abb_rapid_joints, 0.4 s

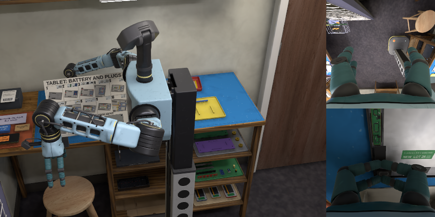R joints 15 71 -30 67 -98 71 -15, 392 -568 857, 0 7 -100, -100 -2 0, 0, tips 19 -5 109, 19 7 109, -19 6 108, -19 -6 109. L joints -1 120 20 96 123 -103 106, 387 409 1290, 0 0 -100, 0 -100 0, 112, tips 19 66 131, 19 -66 131, -19 -66 131, -19 66 131. Torso joints 789. Base. Camera 207 1409 2227, -13 -80 -59, -99 16 1
T_ROB_R: MoveAbsJ [15.4,71.1,-30.5,67.3,-98.2,71.3,-15.4], vmax, fine, tool0;
T_ROB_R: g_MoveTo 0.0;
T_ROB_R: Set_thumb [18.6,-5.2,108.8];
T_ROB_R: Set_index [18.6,6.8,108.9];
T_ROB_R: Set_middle [-18.6,6.2,108.3];
T_ROB_R: Set_ring [-18.6,-6.3,108.5];
T_ROB_L: MoveAbsJ [-0.5,120.4,20.2,96.3,123.4,-103.4,106.0], vmax, fine, tool0;
T_ROB_L: g_MoveTo 111.7;
T_ROB_L: Set_thumb [18.6,66.1,131.1];
T_ROB_L: Set_index [18.6,-66.1,131.0];
T_ROB_L: Set_middle [-18.6,-66.1,131.0];
T_ROB_L: Set_ring [-18.6,66.1,131.0];
Set_torso [789.5];
Set_base [0.0,0.0,0.0];

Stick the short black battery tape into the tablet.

T_ROB_R: MoveAbsJ [15.4,70.6,-30.6,66.8,-98.4,71.0,-15.6], vmax, fine, tool0;
T_ROB_R: g_MoveTo 0.1;
T_ROB_R: Set_thumb [18.6,-2.9,107.4];
T_ROB_R: Set_index [18.6,3.1,106.7];
T_ROB_R: Set_middle [-18.6,3.5,106.6];
T_ROB_R: Set_ring [-18.6,-3.5,106.7];
Set_base [0.1,-0.2,0.0];
